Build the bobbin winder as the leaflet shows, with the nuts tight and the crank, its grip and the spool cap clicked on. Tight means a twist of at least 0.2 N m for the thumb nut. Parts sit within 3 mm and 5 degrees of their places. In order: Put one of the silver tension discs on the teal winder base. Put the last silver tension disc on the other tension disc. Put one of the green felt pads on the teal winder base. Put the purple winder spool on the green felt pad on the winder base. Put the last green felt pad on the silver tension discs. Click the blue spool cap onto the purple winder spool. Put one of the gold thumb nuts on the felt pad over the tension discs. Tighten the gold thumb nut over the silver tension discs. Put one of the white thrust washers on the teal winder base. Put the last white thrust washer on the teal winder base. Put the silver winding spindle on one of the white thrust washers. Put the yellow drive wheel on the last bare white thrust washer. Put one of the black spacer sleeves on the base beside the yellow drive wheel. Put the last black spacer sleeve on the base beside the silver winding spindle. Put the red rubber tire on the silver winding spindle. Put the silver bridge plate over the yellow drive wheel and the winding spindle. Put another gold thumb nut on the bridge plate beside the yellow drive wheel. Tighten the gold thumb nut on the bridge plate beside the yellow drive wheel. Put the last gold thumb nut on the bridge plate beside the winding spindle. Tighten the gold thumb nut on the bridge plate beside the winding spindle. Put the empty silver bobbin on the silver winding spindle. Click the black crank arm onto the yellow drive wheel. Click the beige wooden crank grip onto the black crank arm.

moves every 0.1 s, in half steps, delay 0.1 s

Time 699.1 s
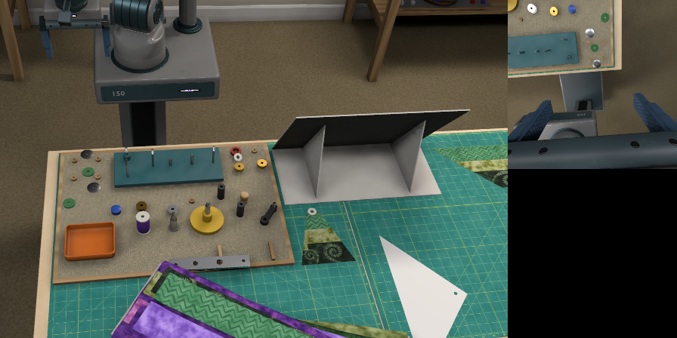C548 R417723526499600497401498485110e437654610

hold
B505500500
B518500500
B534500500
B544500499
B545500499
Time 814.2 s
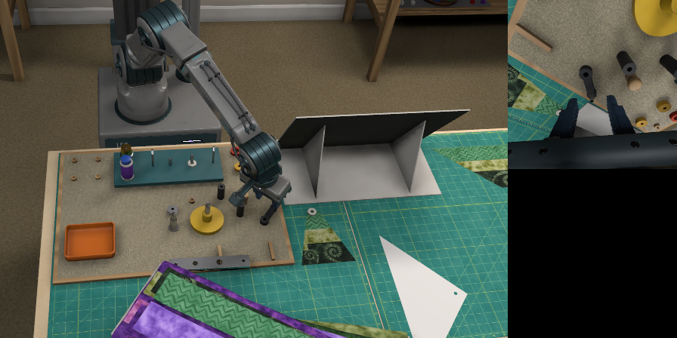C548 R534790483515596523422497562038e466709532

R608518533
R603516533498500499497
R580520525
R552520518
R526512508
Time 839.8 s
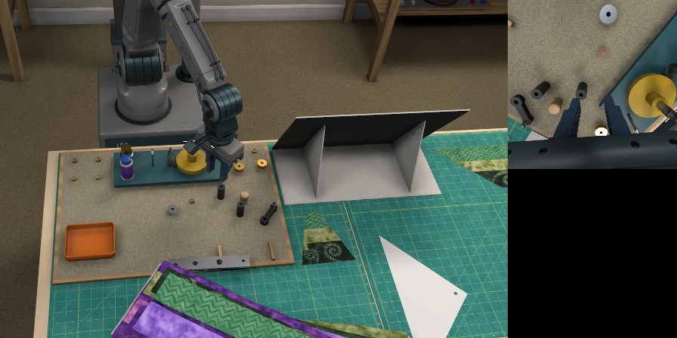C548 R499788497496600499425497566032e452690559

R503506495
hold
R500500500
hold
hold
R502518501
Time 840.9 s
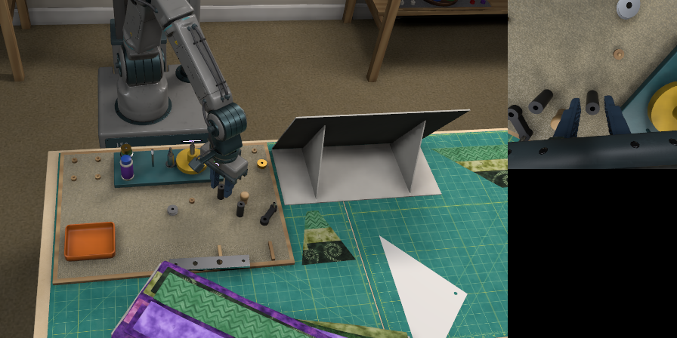C548 R500798496496600499425498566032e454692554

hold
R500502500
R500502500500500500478
hold
hold
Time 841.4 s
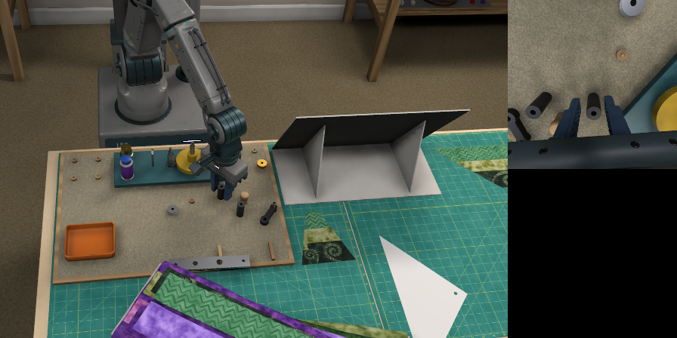C548 R501800496496600499425498566017e455692553

hold
hold
R500498500500500500492
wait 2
R500500500
R500498500
R500480504
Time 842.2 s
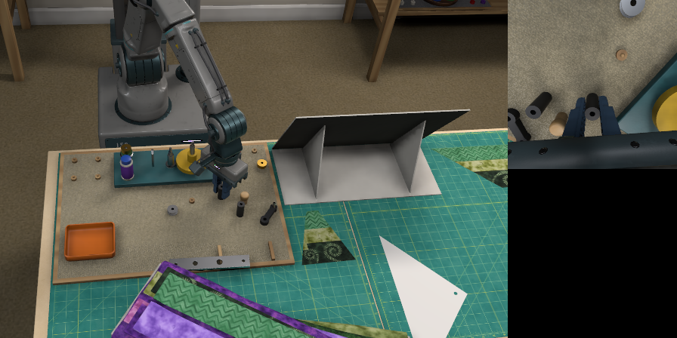C548 R501799496496600499425498566017e455692553

R499460511
R493446533
R486438557
R481432574
R480430581
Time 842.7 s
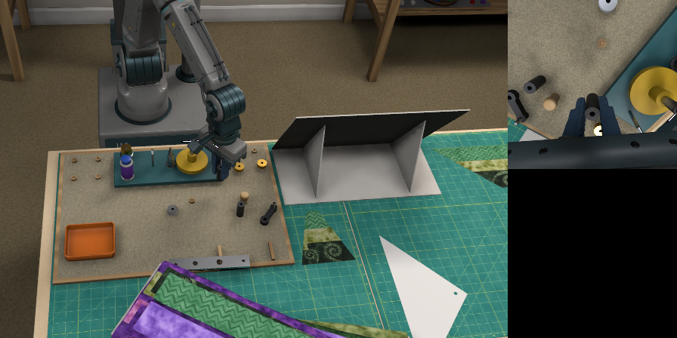C548 R498785506497600498425499566017e450687569

R483438580
R486452570
R491484545
R495512520
R497518505
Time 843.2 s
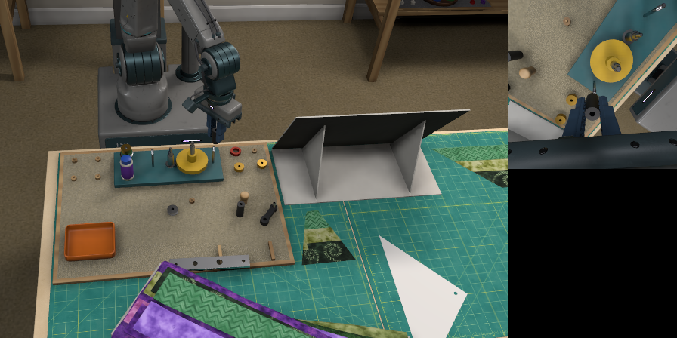C548 R495776521497600499425498566017e445684585

hold
hold
hold
R499506497
R497510498
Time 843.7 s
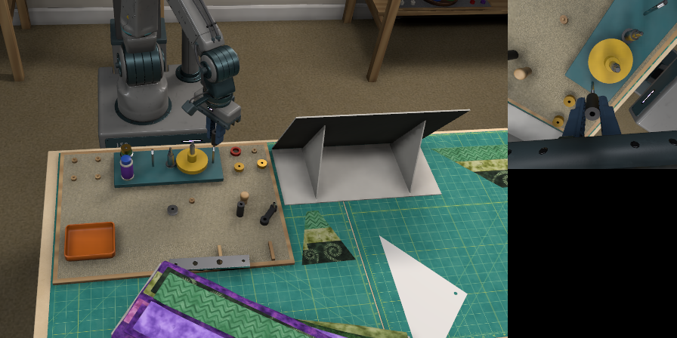C548 R495778521496600499425498566017e445684585

R497510498
R498506499
R498504499
hold
R498502499
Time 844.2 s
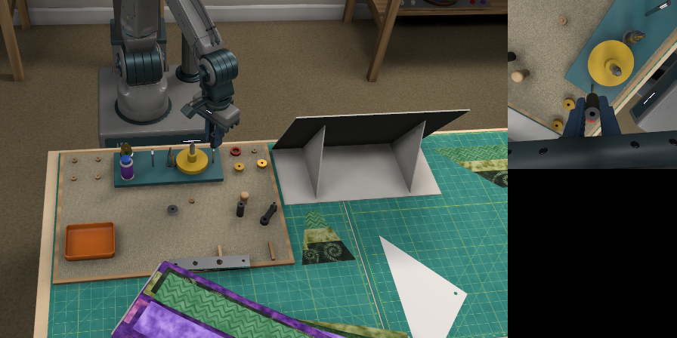C548 R494780521496600499425498566017e446684584

R500502500
R502502501
R502502501
R501504503
R499506502
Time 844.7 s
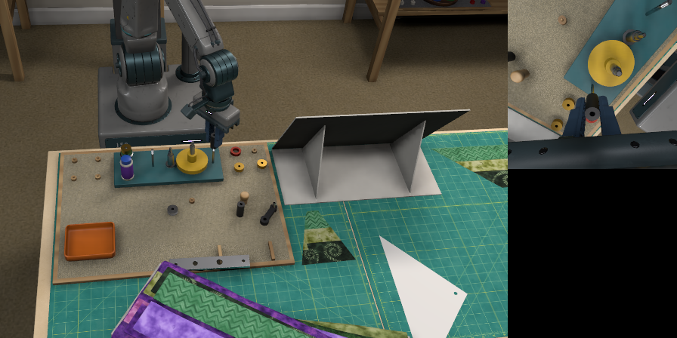C548 R494781521496600499425498566017e446684584

hold
hold
hold
R501518498
R501536498
R501544498
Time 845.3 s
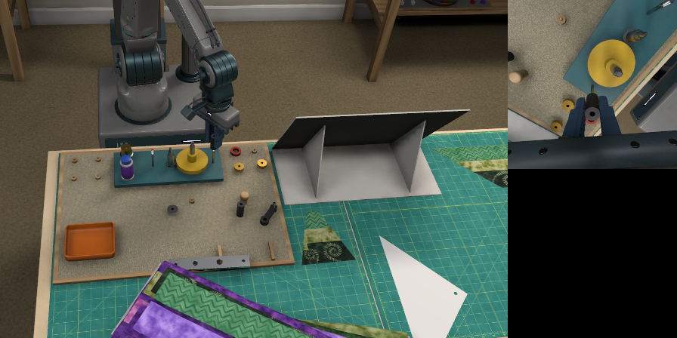C548 R494784521496600499425498566017e447684581

R500542500
R500542500
R499540502
R499526502
R500512500
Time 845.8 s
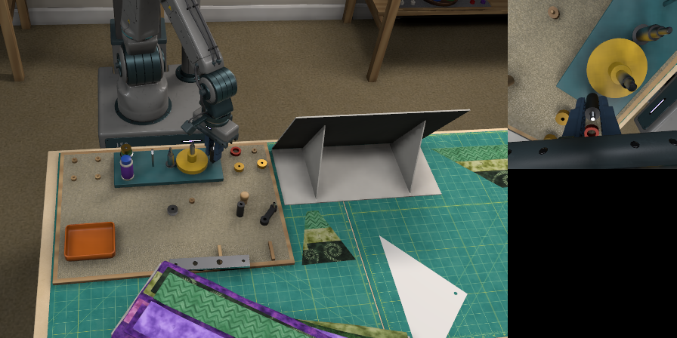C548 R494795521496600499425498566017e448685576

hold
R500500500500500500514
R500500500500500500509
hold
hold
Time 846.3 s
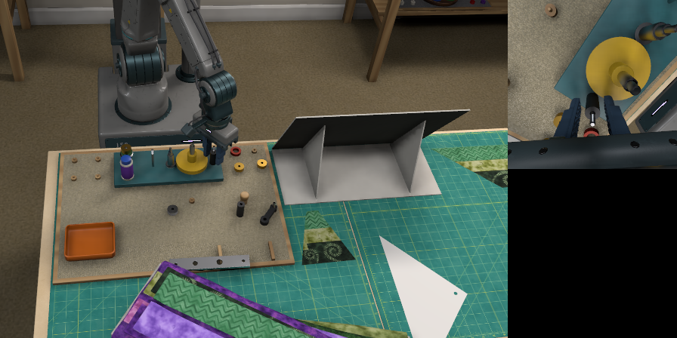C548 R495796521496600499425498566026e449685575

hold
hold
R502474501
R502448501
R503422495
